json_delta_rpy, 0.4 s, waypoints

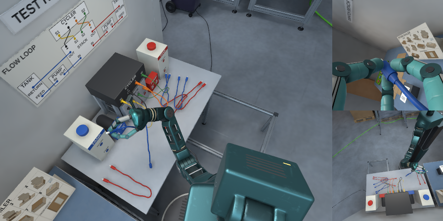R 250 453 1305, -64 76 -9, 6 -7 -100, 13, tips 0 -16 150, 12 7 150, -12 7 150. Base. Camera -14 101 2055, 47 19 -86, 26 -96 -6

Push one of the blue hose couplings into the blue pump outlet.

{"arm": {"position": {"x": -0.2, "y": 0.0, "z": 0.1}, "rotation": {"roll": 0.0, "pitch": -0.1, "yaw": 0.0}, "grip": 0.00, "thumb": {"thumb_x": -2.0, "thumb_y": 5.9, "thumb_z": -2.8}, "index": {"index_x": -26.0, "index_y": -6.0, "index_z": -15.0}, "middle": {"middle_x": 30.0, "middle_y": -7.0, "middle_z": -20.0}}}
